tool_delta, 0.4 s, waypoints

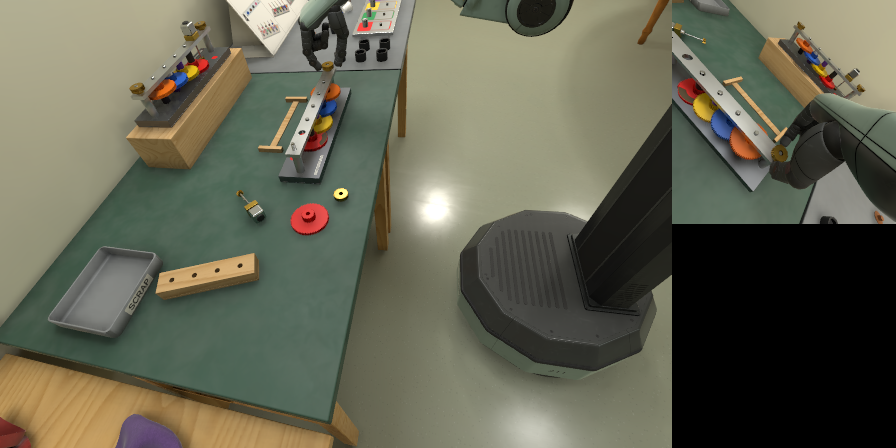R -79 391 804, 1 100 -1, -100 0 -7, 15, tips 19 32 148, 20 81 150, 8 52 86, -13 48 77. Base. Camera 1310, -12 78 61, 99 15 0

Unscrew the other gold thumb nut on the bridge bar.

R501500500500500565499t500501500i500500500m500500504r500500502 B500500500
